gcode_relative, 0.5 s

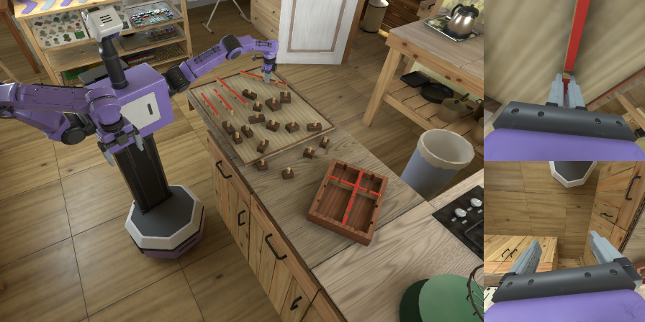R 392 -160 337, 0 0 -100, 0 100 0, 94. L 101 823 37, 0 0 -100, -36 93 0, 11. Base. Camera 1152 -320 1067, -49 44 -75, 67 75 0

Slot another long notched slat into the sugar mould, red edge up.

T2 G91 G1 X2.1 Y-4.8 Z69.9 A-0.2 B-0.1 C-1.3 S0.0
